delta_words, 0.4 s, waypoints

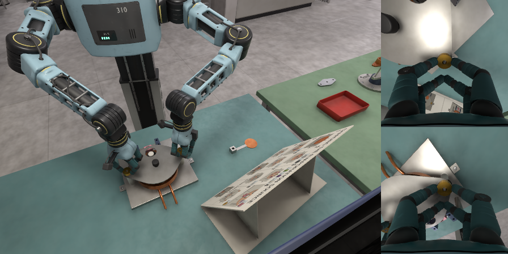R -230 610 406, 0 100 0, -98 0 22, 22, tips 19 -19 131, 19 19 131, -19 5 127, -19 -7 128. L -40 610 464, 0 100 0, 39 0 92, 21, tips 18 18 130, 19 -19 130, -19 -5 126, -19 5 126. Base. Camera 1555, -2 72 69, 100 3 0

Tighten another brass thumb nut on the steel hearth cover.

R left 1 ccw 3 open 5t500496500i500503500m500502500r500497500 L right 1 up 1 ccw 2 open 5t500504500i500497500m500497500r500503500 B500500500
